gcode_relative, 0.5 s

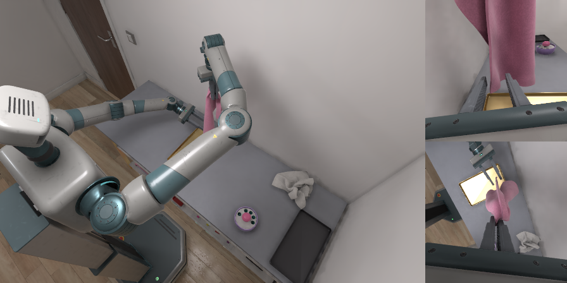R 697 -88 535, 0 0 -100, 87 -50 1, 6. L 745 26 172, 20 -92 -34, -98 -21 0, 46. Base. Camera 111 -572 1283, 43 36 -83, 63 -77 -1

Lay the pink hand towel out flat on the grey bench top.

T1 G91 G1 X0.0 Y0.0 Z0.0 A0.0 B0.0 C0.0 S4.6
T2 G91 G1 X-0.3 Y0.9 Z-0.7 A-0.1 B0.1 C0.0 S18.7
